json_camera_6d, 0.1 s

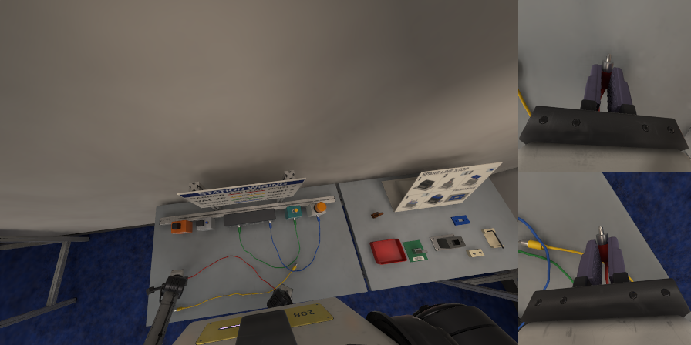R 129 583 812, 30 45 84, -36 87 -34, 13. L -401 525 850, -34 35 87, -4 -93 36, 13. Base. Camera 1032, 0 -36 -93
{"right": {"position": [0.129, 0.583, 0.812], "rotation": [0.885, 0.201, -0.420, -0.360, 0.868, -0.342], "gripper": 0.013}, "left": {"position": [-0.401, 0.525, 0.850], "rotation": [-0.941, -0.084, -0.328, -0.042, -0.931, 0.361], "gripper": 0.013}, "base": [0.000, 0.000, 0.000]}

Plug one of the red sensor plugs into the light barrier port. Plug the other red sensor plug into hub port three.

{"right": {"position": [0.114, 0.560, 0.803], "rotation": [0.940, -0.009, -0.340, -0.123, 0.924, -0.363], "gripper": 0.000}, "left": {"position": [-0.396, 0.516, 0.838], "rotation": [-0.933, -0.244, -0.265, 0.140, -0.923, 0.357], "gripper": 0.000}, "base": [0.000, 0.000, 0.000]}
